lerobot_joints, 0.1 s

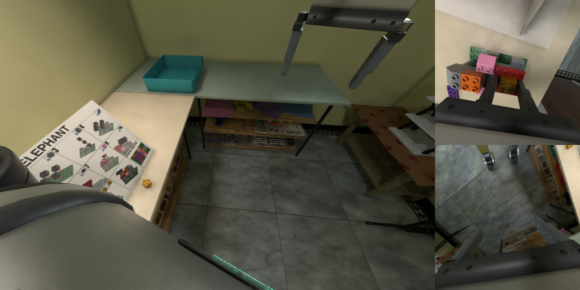R joints 104 11 -71 77 -81 114 -110, 444 -24 1219, 0 0 -100, 0 100 0, 110. L joints 73 125 -124 76 -63 47 -132, -21 678 869, 0 0 -100, -94 -35 0, 40. Torso joints 474. Base. Head 25 50. Camera 110 32 1343, 58 27 -77, 42 -91 0
{"right_j1.pos": 103.9, "right_j2.pos": 11.2, "right_j3.pos": -70.5, "right_j4.pos": 76.6, "right_j5.pos": -80.8, "right_j6.pos": 114.3, "right_j7.pos": -110.2, "right_grip.pos": 100, "left_j1.pos": 72.6, "left_j2.pos": 125.2, "left_j3.pos": -124.1, "left_j4.pos": 76.4, "left_j5.pos": -62.7, "left_j6.pos": 47.4, "left_j7.pos": -132.4, "left_grip.pos": 37, "t1.pos": 474.5, "forward.pos": 0.0, "left.pos": 0.0, "turn_left.pos": 0.0, "pan.pos": 25.1, "tilt.pos": 50.0}

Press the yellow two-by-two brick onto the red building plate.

{"right_j1.pos": 103.9, "right_j2.pos": 11.3, "right_j3.pos": -70.5, "right_j4.pos": 76.7, "right_j5.pos": -80.8, "right_j6.pos": 114.3, "right_j7.pos": -110.2, "right_grip.pos": 100, "left_j1.pos": 72.7, "left_j2.pos": 125.2, "left_j3.pos": -124.2, "left_j4.pos": 76.4, "left_j5.pos": -62.7, "left_j6.pos": 47.2, "left_j7.pos": -132.3, "left_grip.pos": 37, "t1.pos": 474.5, "forward.pos": 0.0, "left.pos": 0.0, "turn_left.pos": 0.0, "pan.pos": 25.0, "tilt.pos": 50.0}
